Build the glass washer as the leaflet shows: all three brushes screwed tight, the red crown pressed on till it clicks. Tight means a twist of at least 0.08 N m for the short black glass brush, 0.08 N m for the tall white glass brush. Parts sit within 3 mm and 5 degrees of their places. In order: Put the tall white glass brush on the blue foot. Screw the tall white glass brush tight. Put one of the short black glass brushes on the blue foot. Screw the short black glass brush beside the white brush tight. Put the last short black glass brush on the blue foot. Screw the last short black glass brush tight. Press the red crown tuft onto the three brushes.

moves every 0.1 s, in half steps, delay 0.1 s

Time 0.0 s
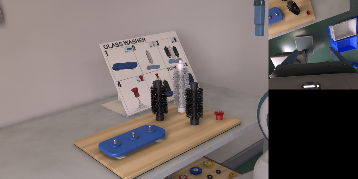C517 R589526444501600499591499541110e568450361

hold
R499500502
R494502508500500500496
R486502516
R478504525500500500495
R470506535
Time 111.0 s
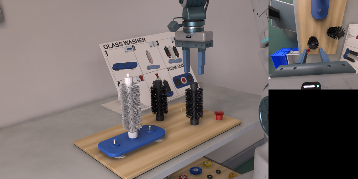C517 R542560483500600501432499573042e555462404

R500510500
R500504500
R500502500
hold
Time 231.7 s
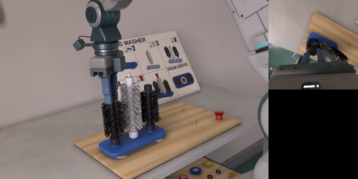C517 R479564443501600500553499585023e530460390

R500502500500586500500
R500502500500586500500
R500502500500586500500
R500502500500586500500
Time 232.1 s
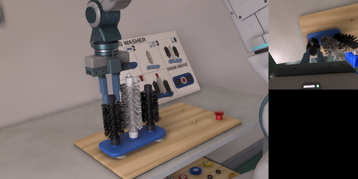C517 R478564442501600499592499538023e528460387

R500502500500586500500
R500500500500586500500
R500500500500586500500
R500500500500586500500
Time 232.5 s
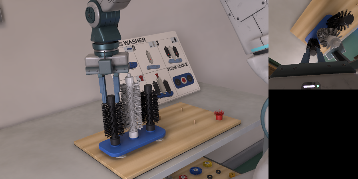C517 R478564442500600499597499477023e525461385

R502502499500586500500
R502502499500586500500e481504485
R502502499500584500500
R502500499500578500500
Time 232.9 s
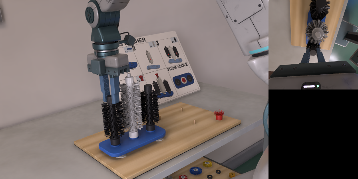C517 R477564442499600499566500425023e522461382

R502500499500568500500
R502500499500556500500
R502500499500544500500
R502500499500526500500
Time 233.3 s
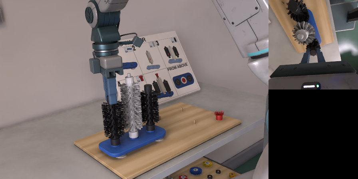C517 R476564443499600499530500404023e520462380

hold
hold
R502500499500500500514
R502500499500500500510
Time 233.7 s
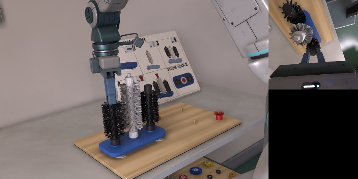C517 R476564443499600499525500403023e520462380

hold
hold
R498500501500496500500
R500500500500478500500
